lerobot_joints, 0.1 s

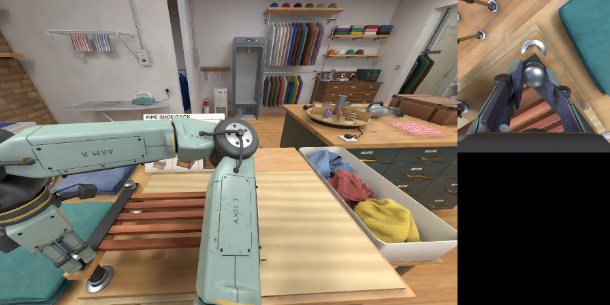R joints 29 116 -66 120 -56 96 151, 498 230 157, 0 0 -100, 80 61 0, 30. Torso joints 618. Base. Camera 241 -29 510, 81 -26 -52, -31 -95 0
{"j1.pos": 28.8, "j2.pos": 115.7, "j3.pos": -66.0, "j4.pos": 119.8, "j5.pos": -55.9, "j6.pos": 96.1, "j7.pos": 151.0, "grip.pos": 25, "t1.pos": 618.4, "forward.pos": 0.0, "left.pos": 0.0, "turn_left.pos": 0.0}

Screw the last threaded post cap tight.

{"j1.pos": 29.8, "j2.pos": 117.3, "j3.pos": -66.5, "j4.pos": 120.0, "j5.pos": -55.2, "j6.pos": 94.2, "j7.pos": 166.9, "grip.pos": 0, "t1.pos": 618.4, "forward.pos": -0.1, "left.pos": 0.1, "turn_left.pos": 0.0}
